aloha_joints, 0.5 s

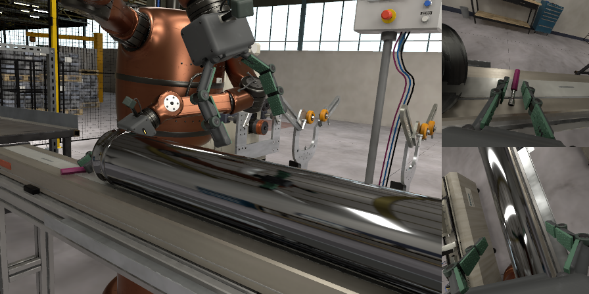R joints 78 73 -81 43 -57 68 -13, 737 -536 1034, 37 23 -90, -6 -96 -27, 138. L joints 68 -13 -90 84 44 -28 19, 228 -497 874, -21 -81 -54, -97 25 0, 35. Torso joints 405. Camera 1047 -1034 1115, -59 78 -19, 79 61 6
[1.194, -0.233, -1.576, 1.466, 0.773, -0.491, 0.338, 0.25, 1.353, 1.275, -1.409, 0.743, -0.990, 1.189, -0.225, 1.00, 0.405]

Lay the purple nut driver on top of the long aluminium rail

[1.211, -0.203, -1.552, 1.526, 0.771, -0.524, 0.356, 0.32, 1.354, 1.274, -1.409, 0.743, -0.991, 1.189, -0.224, 1.00, 0.405]
